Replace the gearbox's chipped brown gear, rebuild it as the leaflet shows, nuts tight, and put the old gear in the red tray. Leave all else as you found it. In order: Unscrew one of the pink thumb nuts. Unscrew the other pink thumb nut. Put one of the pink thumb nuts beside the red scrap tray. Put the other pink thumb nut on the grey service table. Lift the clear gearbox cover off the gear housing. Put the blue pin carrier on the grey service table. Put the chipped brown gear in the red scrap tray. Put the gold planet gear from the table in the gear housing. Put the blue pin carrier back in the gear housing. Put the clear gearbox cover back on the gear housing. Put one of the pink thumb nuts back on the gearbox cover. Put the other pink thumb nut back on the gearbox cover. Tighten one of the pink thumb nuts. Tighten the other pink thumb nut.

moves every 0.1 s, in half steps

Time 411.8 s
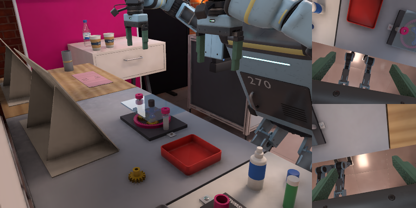C522 R478550529499600500442500581110e522513589 L538546425500600500442500581110e586525375

hold
B500498500
B498494499
B497488497
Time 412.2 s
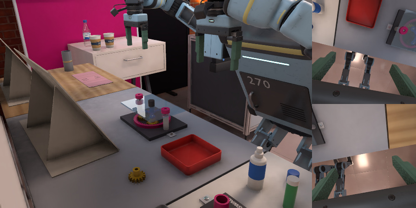C522 R477550530499600500442500581110e522513590 L538546426500600500442500581110e585525376

B495481496
B494476495
B492472495
B492469494
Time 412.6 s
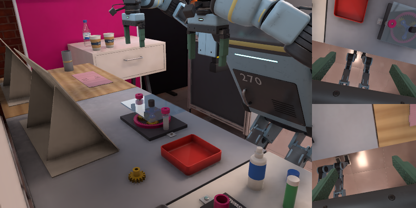C522 R474550541499600500443500582110e520513601 L533546437500600500443500582110e580525386

B491467493
B491466493
B491466493
B491467493
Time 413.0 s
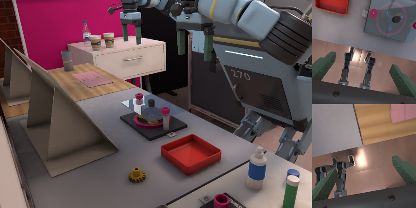C522 R469550562499600500445500584110e517513618 L526546456500600500445500583110e572525402

B492470494
B493473495
B494478496
B496483497
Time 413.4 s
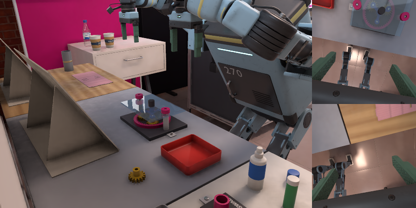C522 R466550575499600500446500584110e514513632 L521546468500600500446500584110e566525414

B497489497
hold
hold
hold
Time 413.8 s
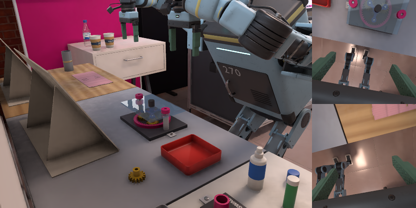C522 R466550577499600500447500585110e514513635 L521546470500600500446500584110e565525417

hold
hold
hold
hold
hold
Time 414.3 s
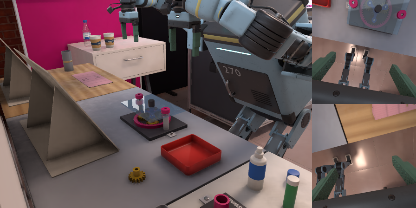C522 R466550577499600500447500585110e514513635 L521546470500600500446500584110e565525417

hold
R499500502
R499502504498502499500
R502504508498504499500
R501504510497506501500
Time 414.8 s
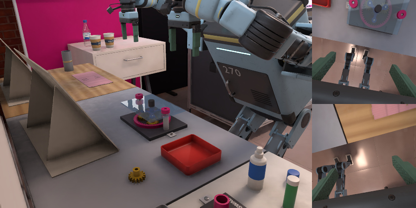C522 R466550578500600499448501585110e514514636 L521546470500600500446500584110e565525417

R501506513496506499500e507514512
R502508516494508498500
R500510517494510498500e506522516
R500514517493510496500
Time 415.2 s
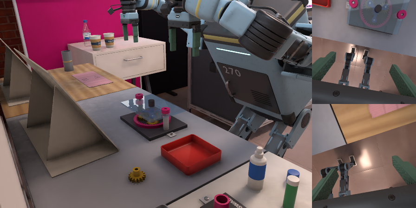C522 R466551581500600495452504588110e516519639 L521546470500600500446500584110e565525417

R502516516493510496500e505530518
R502518516492510497500
R502520511491508496500e503538517
R503522507490508493500
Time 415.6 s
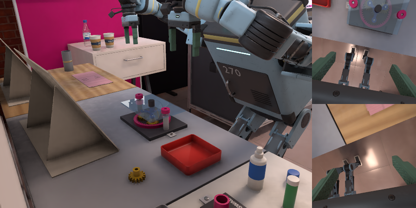C522 R467556584503599488460512591110e516527643 L521546470500600500446500584110e565525417

R503524502490508493500
R502526497490508493500
R502526489492506494500e489546502
R502526482492504494500e482550498
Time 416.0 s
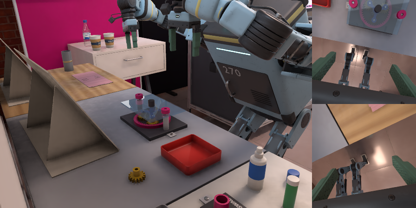C522 R467561584506598480466521592110e515537644 L521546470500600500446500584110e565526417

R501524477492502494500e477548492
R501520469493500493500
R502520461493498493500e468544479
R501516455493496496500e468536476 Le503496499
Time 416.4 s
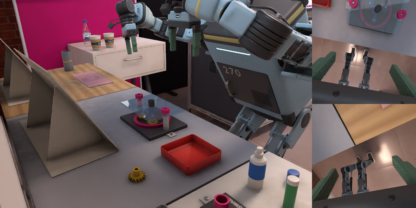C522 R468566577511596474467528590110e509547641 L521546470500600500446500584110e565525417

R503512449495494497500e464530471
R505508443498494496500e459526465
R507504440499492497500e459518460
R508498438499490497500e456512454
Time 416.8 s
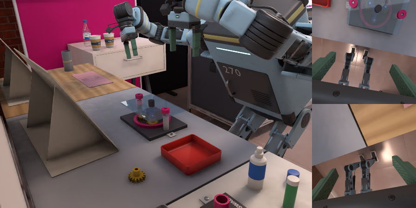C522 R468568565515595473464531588110e500553634 L521546470501600500446500584110e565525417

R509494436501490498500e459502453
R512492436504490501500e460496452
R514490437505492503500e463488451
R514488440505492503500e466484451
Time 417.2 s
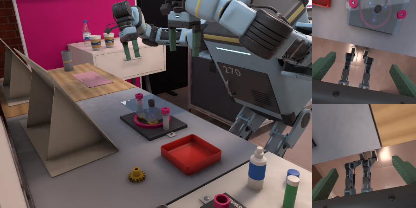C522 R470567552517596476458529586110e491552623 L521546470500600500446500584110e565525417

R516484443507492504500e469476450
R516482448508492506500e473468451
R515482452510492507500e476468453
R516484458511494509500e480468455
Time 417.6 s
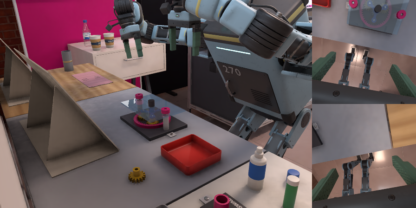C522 R474562539514598485451520585110e484546612 L521545470500600500446500584110e565525417

R515486464511496509500e485468461 Le501504498
R514482468509496508500e490464464
R511484473509496508500e492464468
R510486478508498510500
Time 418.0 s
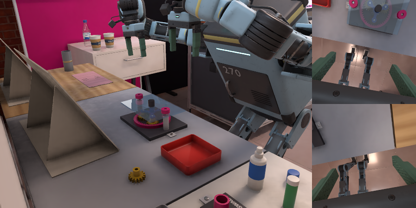C522 R477559531507599493447510584110e482538604 L521546470500600500446500584110e565525417

R508486481508498510500e497470476
R507490486507500507500
R505490489506500506500e500478486
R506494492504500505500
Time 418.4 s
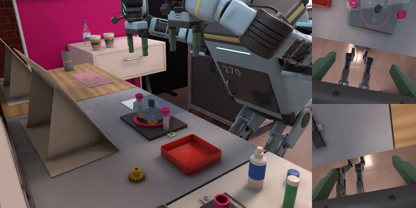C522 R478557528501600498446502584110e481533599 L521546470500600500446500584110e565525417

R503494495503500502500
R501498498502500501500
R501500498
hold
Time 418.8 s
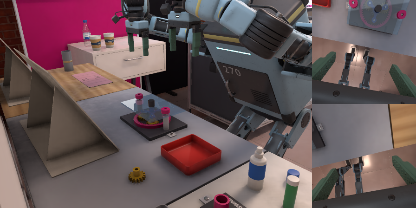C522 R479556527500600500446500584110e481532598 L521546470500600500446500584110e565525417

hold
hold
B505500500
B517498500
B530496500
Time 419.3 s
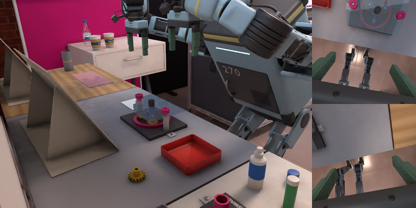C522 R478555527499600500446500584110e478532597 L520545470500600500446500584110e562525416

B536495500
R492504497 B531496500
B517497500
hold
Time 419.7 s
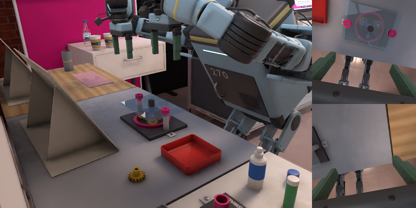C522 R463557520500600500447500584110e466532591 L505546463501600500446500584110e551525411

hold
hold
hold
hold
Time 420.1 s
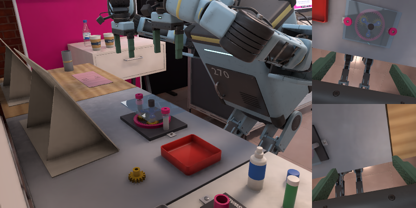C522 R465556521500600500446500584110e467532592 L507546464500600500446500584110e551525411

hold
hold
L500500493500534500494e516478494
L498502484500570500486e528462487
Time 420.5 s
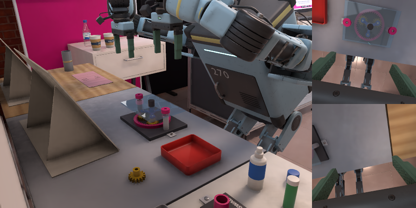C522 R465556521500600500446500584110e467532592 L507546463501600500456500590109e553523410

L497498479500590500500e521482487
L497498476500600500492
L497502476500604500500
L497500476500606500493e499522490
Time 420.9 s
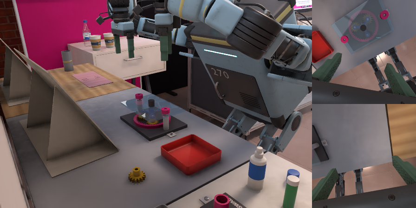C522 R465556521500600500446500584110e467532592 L506546458500600500527500596088e554524408

L498500474500606500500
L498500477500606500492e507506490
L497502476500606500500e511498491
R501500496500502500489 L497500476499604502492e511496491
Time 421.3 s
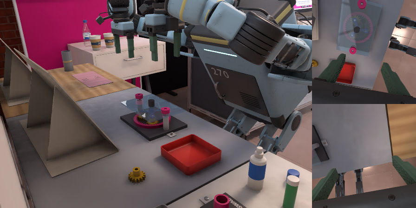C522 R465556521500600500446500584110e467532592 L505546453500600500583500555073e556525406

R510498471500506500500e500478478 L497500476500604500500e508500491
R521498440500512500478e500458457 L497498476500606500492e508498491
R530500416500520500500 L498504474500606500500e509502489
R533498401500524500479 L498504474499606502492e512502489
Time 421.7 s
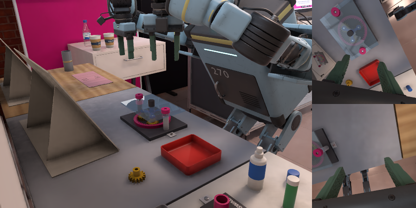C522 R469556509500600500455500589081e466525582 L504546447500600500595500469057e558525404

R537500395500524500500e501476402 L498508474500606500500e509506489
R540502394500524500482 L498514474500604500493e511506488
R539500399499524502500 L497528479499602502500e523492484
R534508410499522502492 L498550482500592500500e534478482
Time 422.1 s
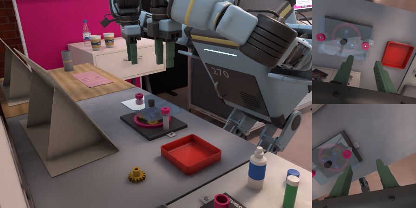C522 R477556486500600501472499596049e467520560 L503550442500600500545500410042e561526401

R524534432497516501500 L499574487500558500500e535484480
R514560454498510499500 L500592493e521512480
R506570477 L500586500500504500500
R501560491 L498564503
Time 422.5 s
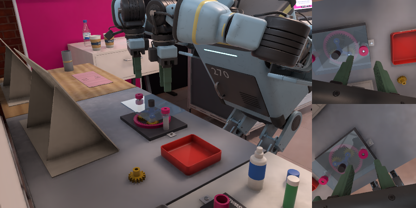C522 R480567475500600501480499598042e468524550 L503568441500600500520500402042e565527397

R500534500 L499534502
hold
L502498501
hold
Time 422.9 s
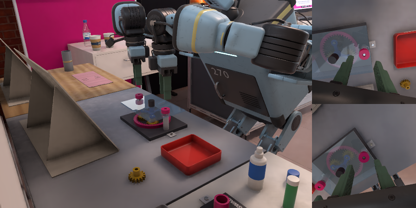C522 R480571475500600500480500598042e467527550 L503572441500600500520500402042e565530396

hold
hold
R500520500 L498516499
R500540500 L498534499
R500550500e495518504 L499546497e502518494
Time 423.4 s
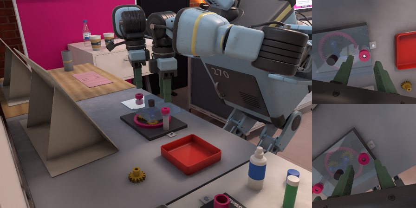C522 R480575475500600500480500598042e466529550 L503575441500600500520500402042e565532396

R500548500 L500548500
R500544500 L500542500
R498538499 L498536499
R498524499 L498522499
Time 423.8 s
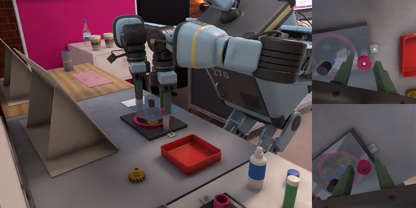C522 R480585475500600500480500598042e465533550 L503585441500600500520500402042e565536395

hold
hold
R500498500500500500472 L502500501500500500471
L500500500
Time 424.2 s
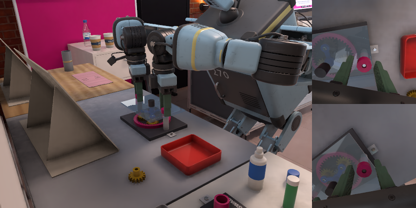C522 R480586475500600500480500598039e465534550 L503586441500600500520500402038e565537395

R500500500
hold
hold
hold
R500500500500474500500 L500500500502474501500
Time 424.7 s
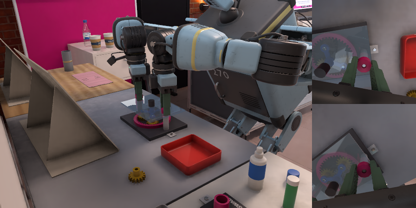C522 R480586475500600500480500598025e465534550 L503586440500600500520500402025e565537395

R500500500499446502500 L500500500502444501500e502490501
R500500500499416502500e499504502 L500500500500416500500
R500500500500394500500 L498500499500394500500
R500500500500388500500 L498498499500386500500
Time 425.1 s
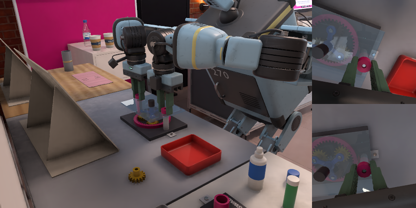C522 R480586474500600500428500570025e465535550 L503586440500600500572500431025e565534395

R499500502500388500500e499510502 L500498500500388500500e504484501
R499500502498388499500 L498498499499388502500
R499500502498388499500e499508502 L498500499500388500500
R499500502498388499500 L498500499500388500500
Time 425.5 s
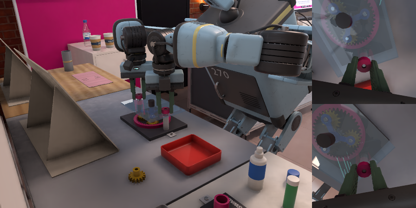C522 R480586474500600500400500492025e465538550 L503586440500600500600500509025e566532395

R497500501500388500500 L498500499499388502500
R497500501500388500500e499508502 L498500499500388500500e503486502
R497500501498388499500 L498500499500388500500
R497500501498388499500 L498498499500388500500e502482504
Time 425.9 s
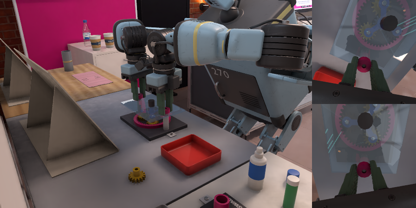C522 R481586474501600500441500419025e465540549 L503586440500600500559500581025e566529396

R497500501500388500500 L498498499500388500500
R496500499500388500500e499504502 L498498499500388500500e504480505
R496500499498388499500 L498498499500388500500
R496500499498388499500 L498498499500388500500
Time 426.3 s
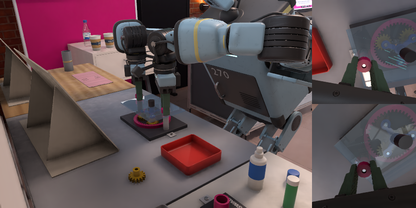C522 R481586474501600500512500401025e464541549 L503586440500600500488500599025e567525397

R496500499498388499500e499504502 L498498499500388500500e503478507
R496500499498388499500 L498498499500388500500
R497500498498388499500 L498498499500388500500e502478508
R497500498498396499500 L498498499500394500500
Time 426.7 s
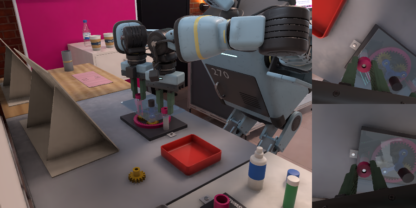C522 R481586475501600501588500453025e464543549 L503585441500600500412500547025e567521398

R497500498498414499500 L498498499500414500500
R497500498498438499500e501500503 L498498499500438500500e500484507
R497500498498470499500 L498498499500468500500
R497500498498492499500
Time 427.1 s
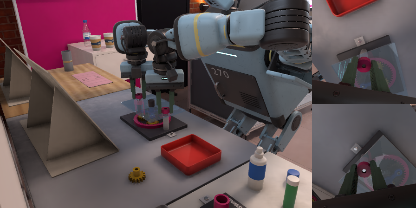C522 R481586475500600501600500499025e464543549 L503585441500600500400500501025e567518399

hold
hold
R498500499500500500500 L498500499
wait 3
R500500500500500500500
L500500500
hold
hold
